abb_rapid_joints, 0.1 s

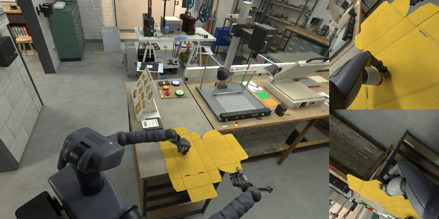R joints 52 29 -7 44 69 -67 109, 765 -355 890, 71 71 2, 11 -8 -99, 0, tips 15 40 124, 21 51 125, 5 52 125, -12 52 122, -28 51 109. L joints 63 11 -59 78 42 -73 26, 639 -29 877, 1 0 -100, -87 49 -1, 0, tips 14 -48 122, 22 -49 125, 7 -49 125, -12 -51 122, -27 -53 110. Torso joints 630. Base. Camera -61 -377 1860, 61 48 -63, 66 -75 8
T_ROB_R: MoveAbsJ [51.7,28.6,-6.6,44.2,69.5,-67.3,108.6], vmax, fine, tool0;
T_ROB_R: g_MoveTo 0.0;
T_ROB_R: Set_thumb [15.2,39.7,124.2];
T_ROB_R: Set_index [20.9,50.8,125.4];
T_ROB_R: Set_middle [5.3,52.0,125.2];
T_ROB_R: Set_ring [-12.4,51.9,121.9];
T_ROB_R: Set_little [-27.5,50.8,109.2];
T_ROB_L: MoveAbsJ [63.2,10.9,-58.8,77.9,41.6,-72.8,25.6], vmax, fine, tool0;
T_ROB_L: g_MoveTo 0.0;
T_ROB_L: Set_thumb [14.3,-47.6,121.7];
T_ROB_L: Set_index [21.8,-48.9,124.8];
T_ROB_L: Set_middle [6.7,-49.3,124.6];
T_ROB_L: Set_ring [-12.5,-51.0,121.8];
T_ROB_L: Set_little [-27.2,-52.7,109.6];
Set_torso [630.2];
Set_base [0.0,0.0,0.0];

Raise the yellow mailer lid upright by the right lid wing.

T_ROB_R: MoveAbsJ [48.6,29.4,-6.2,51.9,68.4,-65.4,109.8], vmax, fine, tool0;
T_ROB_R: Set_thumb [19.4,80.2,100.1];
T_ROB_R: Set_index [17.8,22.7,108.6];
T_ROB_R: Set_middle [5.2,43.9,121.1];
T_ROB_R: Set_ring [-11.5,46.1,119.4];
T_ROB_R: Set_little [-26.7,48.5,108.3];
T_ROB_L: MoveAbsJ [63.0,10.9,-59.0,77.4,41.6,-72.6,25.4], vmax, fine, tool0;
T_ROB_L: g_MoveTo 0.2;
T_ROB_L: Set_thumb [21.5,-81.6,98.6];
T_ROB_L: Set_index [18.6,-27.4,112.5];
T_ROB_L: Set_middle [5.1,-38.8,119.0];
T_ROB_L: Set_ring [-12.5,-50.9,121.8];
T_ROB_L: Set_little [-27.1,-52.7,109.6];
